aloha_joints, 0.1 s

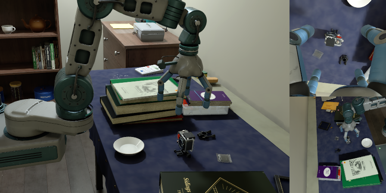R joints 31 -25 7 101 -1 72 -61, 551 -116 204, -1 0 -100, 56 83 0, 133, tips 0 -76 158, 76 0 159, 0 76 159, -76 0 159. Torso joints 505. Camera 125 -958 634, 30 86 -41, 95 -31 4
[0.537, -0.440, 0.126, 1.768, -0.013, 1.255, -1.062, 0.83, 0.000, -0.076, 0.158, 0.076, 0.000, 0.159, 0.000, 0.076, 0.159, -0.076, 0.000, 0.159, 0.505]

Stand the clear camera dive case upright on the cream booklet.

[0.532, -0.413, 0.217, 1.805, 0.011, 1.118, -0.985, 0.73, 0.000, -0.067, 0.157, 0.067, 0.000, 0.158, 0.000, 0.067, 0.158, -0.067, 0.000, 0.158, 0.505]
